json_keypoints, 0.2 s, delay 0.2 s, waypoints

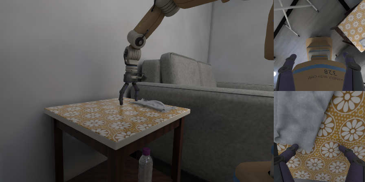R 354 -638 514, 4 -3 -100, 61 79 0, 111, tips 0 -66 142, 0 62 143. L 284 -10 919, 0 0 -100, 0 -100 0, 126, tips 0 75 146, 0 -74 147. Camera 386 98 650, -9 -99 -11, -100 9 3
{"right": {"points": [349.4, -634.7, 634.3, 313.8, -690.1, 514.4, 394.4, -586.5, 514.4], "thumb": [0.0, -65.7, 141.7], "index": [0.0, 62.1, 143.3]}, "left": {"points": [284.5, -10.2, 1038.6, 284.1, -83.2, 918.6, 284.1, 62.9, 918.6], "thumb": [0.0, 74.6, 146.0], "index": [0.0, -74.0, 146.5]}}

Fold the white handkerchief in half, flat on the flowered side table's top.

{"right": {"points": [346.7, -638.1, 634.0, 315.0, -688.7, 514.3, 387.9, -595.2, 514.1], "thumb": [0.0, -54.1, 145.9], "index": [0.0, 57.6, 145.5]}, "left": {"points": [284.4, -9.9, 1038.7, 284.2, -82.9, 918.6, 284.3, 63.2, 918.7]}}
